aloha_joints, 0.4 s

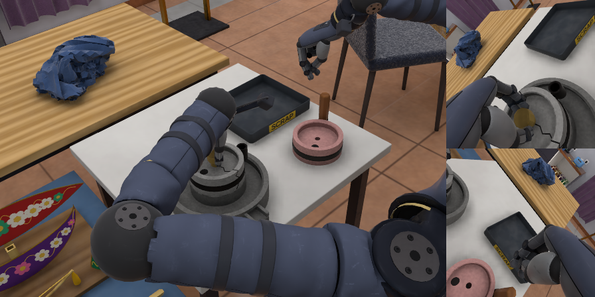R joints 94 47 -72 111 -104 80 -139, 538 -143 202, 0 0 -100, 92 39 0, 0, tips 15 57 119, 23 48 124, 5 39 119, -10 43 56, -22 42 51. L joints 113 52 -108 115 76 -57 49, 537 160 135, 1 0 -100, -93 36 -1, 26, tips 15 -25 124, 24 -66 125, 6 -66 126, -10 -43 56, -22 -42 51. Torso joints 553. Camera -87 582 785, 62 -44 -65, -63 -77 -8
[1.971, 0.901, -1.878, 2.008, 1.321, -1.003, 0.857, 0.27, 0.015, -0.025, 0.124, 0.024, -0.066, 0.125, 0.006, -0.066, 0.126, -0.010, -0.043, 0.056, -0.022, -0.042, 0.051, 1.643, 0.825, -1.263, 1.929, -1.818, 1.403, -2.432, 0.00, 0.015, 0.057, 0.119, 0.023, 0.048, 0.124, 0.005, 0.039, 0.119, -0.010, 0.043, 0.056, -0.022, 0.042, 0.051, 0.553]

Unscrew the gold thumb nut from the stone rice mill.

[2.002, 0.742, -1.902, 2.030, 1.184, -1.348, 1.548, 0.11, 0.016, -0.045, 0.119, 0.022, -0.055, 0.122, 0.006, -0.055, 0.122, -0.010, -0.043, 0.056, -0.021, -0.041, 0.051, 1.643, 0.825, -1.264, 1.931, -1.820, 1.403, -2.430, 0.00, 0.022, 0.085, 0.097, 0.018, 0.030, 0.113, 0.004, 0.030, 0.112, -0.010, 0.043, 0.056, -0.021, 0.041, 0.051, 0.554]
